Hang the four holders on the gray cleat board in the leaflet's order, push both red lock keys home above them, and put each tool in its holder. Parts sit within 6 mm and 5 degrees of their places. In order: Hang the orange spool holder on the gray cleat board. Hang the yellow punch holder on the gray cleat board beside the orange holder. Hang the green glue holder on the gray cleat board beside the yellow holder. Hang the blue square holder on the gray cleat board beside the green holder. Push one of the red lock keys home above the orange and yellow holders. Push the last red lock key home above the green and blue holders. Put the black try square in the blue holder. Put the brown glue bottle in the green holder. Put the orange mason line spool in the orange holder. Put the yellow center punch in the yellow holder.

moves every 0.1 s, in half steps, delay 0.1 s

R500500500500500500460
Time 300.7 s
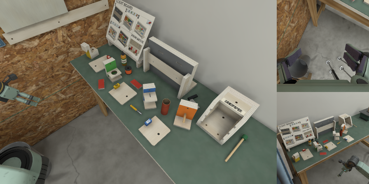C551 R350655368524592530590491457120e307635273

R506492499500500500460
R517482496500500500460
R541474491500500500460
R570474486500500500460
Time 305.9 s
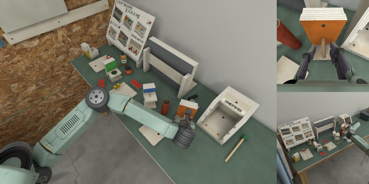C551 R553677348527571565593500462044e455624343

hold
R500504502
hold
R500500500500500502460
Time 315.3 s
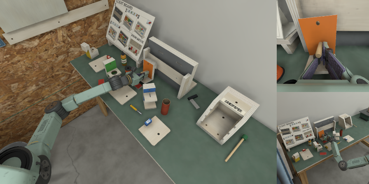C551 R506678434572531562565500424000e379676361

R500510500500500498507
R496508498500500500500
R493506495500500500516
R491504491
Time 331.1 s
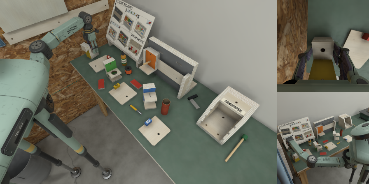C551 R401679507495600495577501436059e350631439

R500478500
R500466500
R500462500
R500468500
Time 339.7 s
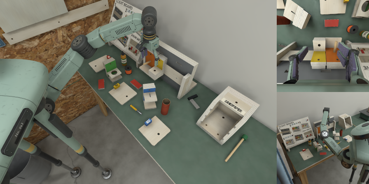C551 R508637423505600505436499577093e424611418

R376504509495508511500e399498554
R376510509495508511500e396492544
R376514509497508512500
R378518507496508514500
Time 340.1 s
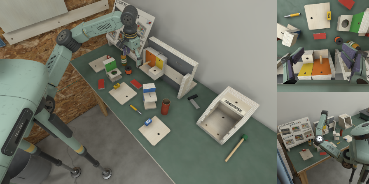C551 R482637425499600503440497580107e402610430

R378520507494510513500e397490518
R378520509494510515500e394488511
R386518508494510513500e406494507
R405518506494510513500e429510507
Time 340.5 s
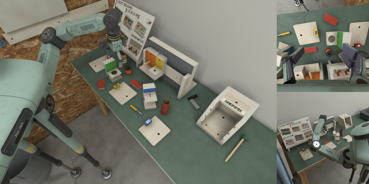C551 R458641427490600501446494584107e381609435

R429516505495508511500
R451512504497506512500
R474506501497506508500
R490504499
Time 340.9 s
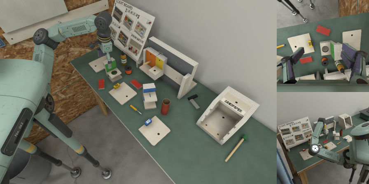C551 R444644428484599499451492587107e369611436

R496502500
R498500500500500502500
hold
B499498498
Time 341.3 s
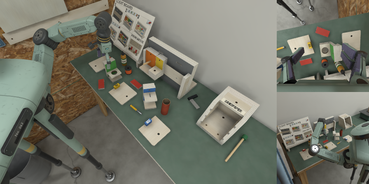C551 R444644428482598499452492588107e368611436

B496494492
B491487484
B486479475
B482472467
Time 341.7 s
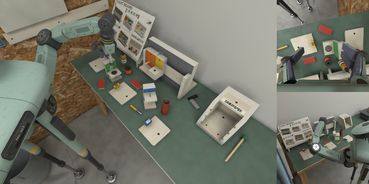C551 R451644423482598499455493589107e374611434

B479468461
B476464457
B474461452
B473460451
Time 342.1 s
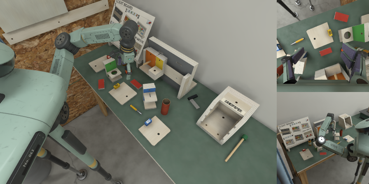C551 R479644404482598501465493594107e402611425

B472459449
R500500500 B473461451
B475463454
B477466459
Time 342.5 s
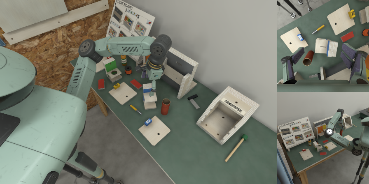C551 R510644376482598504479492598107e437611408

B481471464
B484477471
B489483479
B494490488
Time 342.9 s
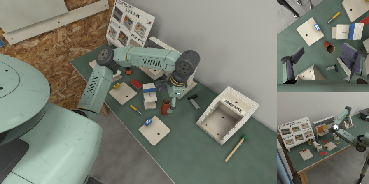C551 R529644354483598506489492599107e461611392

B498496495
B499495495
B499490489
B497482482
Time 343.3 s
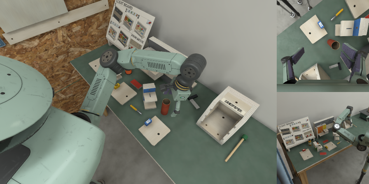C551 R532644350483598506491492599107e466611388

B496476475
B495470470
B494466465
B492462461
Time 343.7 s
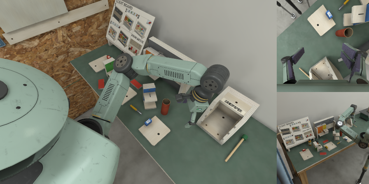C551 R548644335484598507499493600107e482611379

B492460458
B492458456
B492458456
B492458457
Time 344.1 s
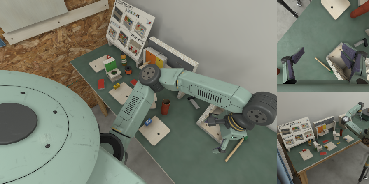C551 R571644308485598509511492599107e510611360

B492459458
B492462460
B493466464
B494470468
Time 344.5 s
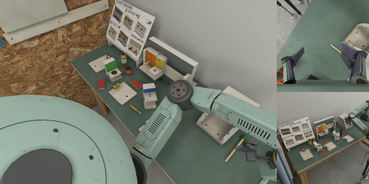C551 R589644280486598511523492597107e536611338

B496475474
B497481480
B498487487
B499494494
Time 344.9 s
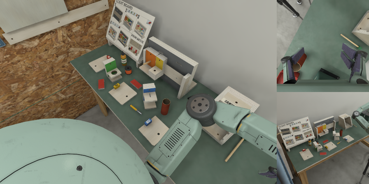C551 R599644262487598512529492595107e551611322

hold
hold
hold
hold
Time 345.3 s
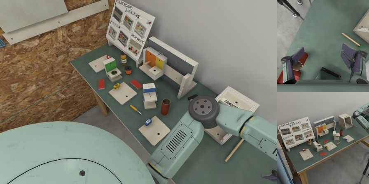C551 R599644261487598512530492595107e553611320

R500500500500494498500
R500500502500488496500
R498500502503480494500
R498500504503472492500
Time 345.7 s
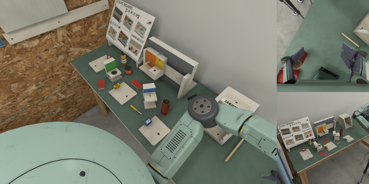C551 R599644261488599512525491597107e553611320

R495498507503460488500
R490498513504454486500
R483498520504446484500
R477498527504442482500
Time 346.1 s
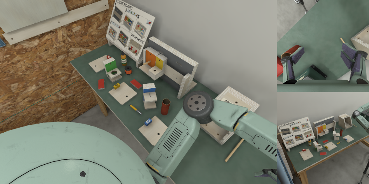C551 R598644262493599512495488599107e548608322

R471496537502438482500
R467496540502440482500
R462496548502440482500e418474528
R457496553504438482500
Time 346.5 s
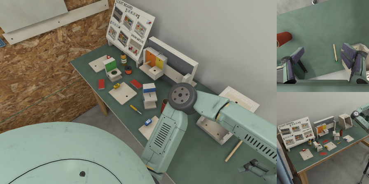C551 R592643270501599513452489587107e535603328

R451496558502438484500e420498530
R448496560502440484500e427520535
R446496566502440484500e415516532
R443494572502438482500
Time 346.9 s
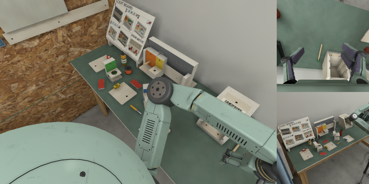C551 R582643282507598516418497557107e518602335

R438494575502438482500
R434494579502438482500
R432496580502440484500
R427496586502438482500e368508488
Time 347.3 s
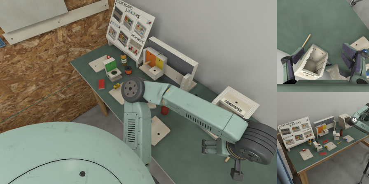C551 R569641298512597522402509516107e495604339

R425496590502440482500e366510478
R424494592502440482500
R424494593502438480500
R422496593502438480500
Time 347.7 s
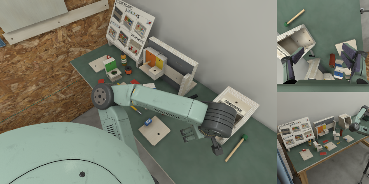C551 R553640317515595528406522474107e468607336

R418496597504438480500
R418498597504440480500e400520443
R420498597504442480500e411518441
R417498599504440480500
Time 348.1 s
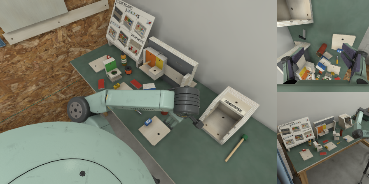C551 R536640337514592537431536437107e446614327

R420498597505440478500e429508435
R417498599507440477500e436500430
R417498599507440477500e451504442
R417500601507440477500
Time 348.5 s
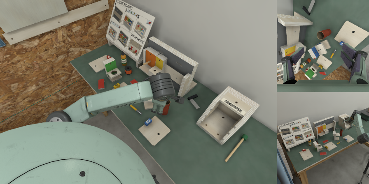C551 R519639357512588545469546417107e430617314

R419502599507440477500
R420502597509440477500
R422502595509440475500
R424504592511442475500
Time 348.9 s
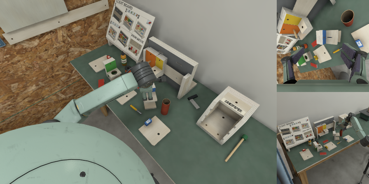C551 R502640377505585553515551416107e424620307

R427506590511442475500
R427506590513442475500
R431508586513442475500
R435508583513442475500
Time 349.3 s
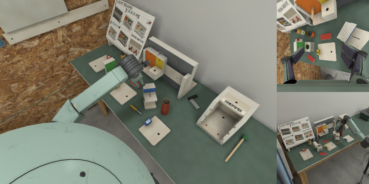C551 R486641395497580559557550435107e422623306

R440510577515444476500
R443510574517444476500
R445512570517444476500
R452514565517446476500
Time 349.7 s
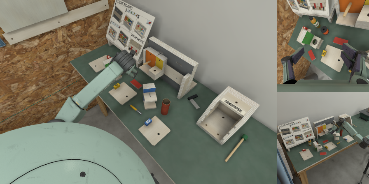C551 R473643411486576564586541470107e423626309

R455516559519444476500
R459518555521444476500e518526532
R466520548523444477500
R471522543523446477500
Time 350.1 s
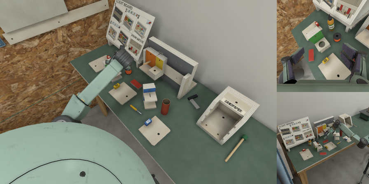C551 R463646423473571565596526511107e426630314

R478520534523450481500
R485520524520456482500
R492516517518464486500
R495514511513470490500
